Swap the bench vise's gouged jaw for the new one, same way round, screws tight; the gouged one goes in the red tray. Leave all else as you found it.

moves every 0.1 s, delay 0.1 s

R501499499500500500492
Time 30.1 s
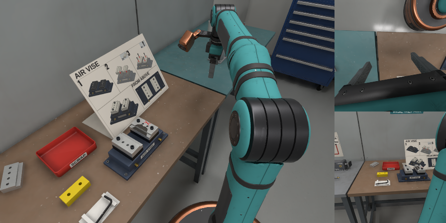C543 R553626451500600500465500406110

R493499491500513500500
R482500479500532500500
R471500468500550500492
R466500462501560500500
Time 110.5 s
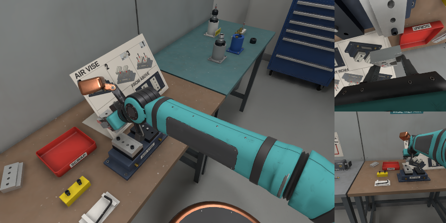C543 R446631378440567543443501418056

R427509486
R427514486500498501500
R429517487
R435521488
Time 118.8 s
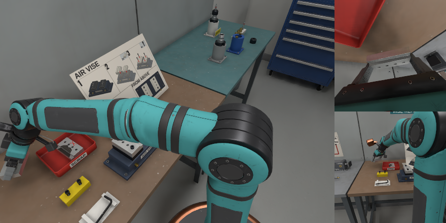C543 R373648343446582481523493403096

hold
R520483507498512494500
R539467514496524487500
R555453520495534482500
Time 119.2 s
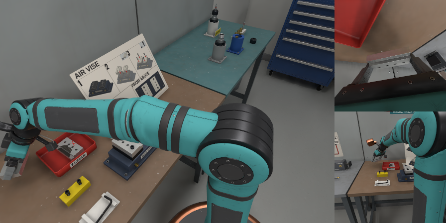C543 R374648343447583482520492402096

R560450522496538481500
R563458524498541482500
R567467525499543482500
R572480527501545483500
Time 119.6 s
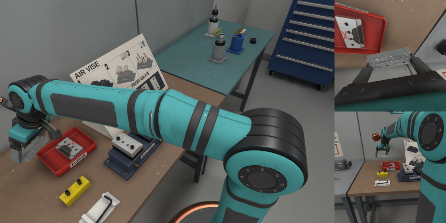C543 R393633350460592496478486403096

R576490528503547485500
R578496529505548486500
R580498529508549488500
R580497529510549490500
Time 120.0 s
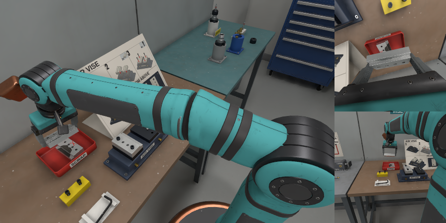C543 R417629359479597513431495428096

R580498529513549491500
R580500529516550493500
R579503529519550495500
R579507528522550497500
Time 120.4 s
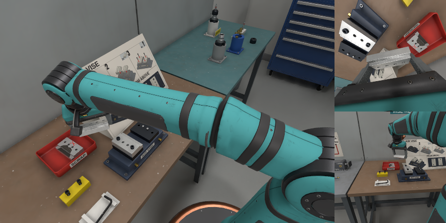C543 R443629369502595531403509477096

R578510527524549499500
R574512525526546500500
R566515523526541501500
R547522516520528501500
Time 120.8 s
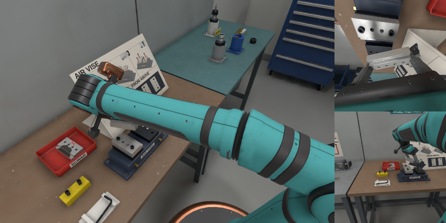C543 R468632378525585546407508535096

R527528509511515500500
R511523503
R504513500
hold
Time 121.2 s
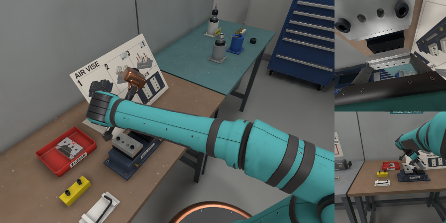C543 R480640383536577553418500557096

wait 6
R501499499
hold
hold
hold
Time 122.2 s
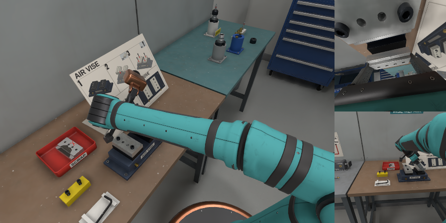C543 R480642382537577552418500557096

R500500499
R501502500
R501504500500501500500
R501504500
R500504499
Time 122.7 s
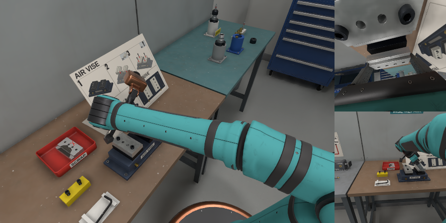C543 R480643382537577552418500558096

R500505499
R501506499
R501507500
R501505500
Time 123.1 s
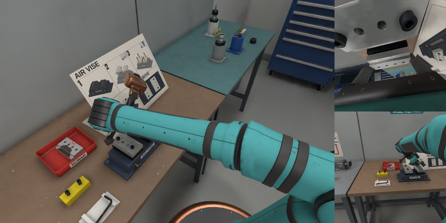C543 R480645382537577552419500558096

hold
hold
R501501500500500500514
hold
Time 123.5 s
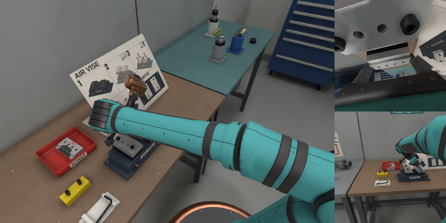C543 R480646382537577552419500558096

hold
hold
R501497499
R501485499
R501472499
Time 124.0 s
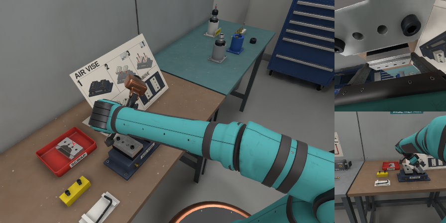C543 R480646383537577552419500558110

R499462498
R496460495498497499487
R485468484490484492500
R473476472481469483485
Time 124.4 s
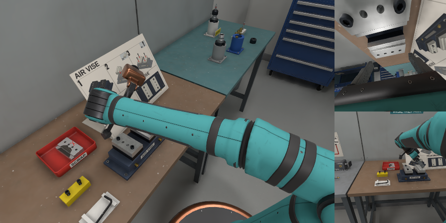C543 R479635382537577552418501557097

R461485461474455477500
R454490455471448474485
R452493452470444475500
R454495453470442476495
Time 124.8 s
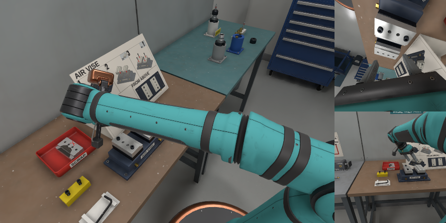C543 R467630370533582547406534507068

R461499460471441477500
R470503468471440478495
R477507475473439480500
R481509479473439482495
